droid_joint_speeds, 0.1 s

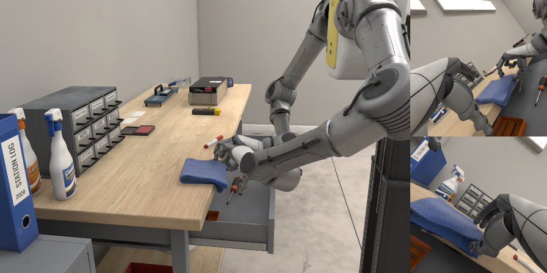R joints 31 16 -102 86 -56 -92 115, 462 53 178, 74 6 -67, 67 6 74, 38, tips 14 24 134, 25 78 136, 7 78 135, -11 43 71. L joints -2 72 -42 110 -159 -24 -153, 401 252 229, 44 -50 -74, -49 56 -67, 104, tips 9 10 133, 26 -112 135, 7 -112 135, -11 -44 71. Torso joints 924. Camera 282 1288 688, 18 -93 -32, -98 -18 -3

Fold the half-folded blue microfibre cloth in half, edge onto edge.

[0.01, 0.00, 0.00, -0.05, -0.07, -0.01, 0.03, 0.66, 0.000, 0.000, 0.000, 0.000, 0.000, 0.000, 0.000, 0.000, 0.000, 0.000, 0.000, 0.000, 0.00, 0.00, 0.00, 0.00, 0.00, 0.00, 0.00, 0.00, 0.000, 0.000, 0.000, 0.000, 0.000, 0.000, 0.000, 0.000, 0.000, 0.000, 0.000, 0.000, 0.000]
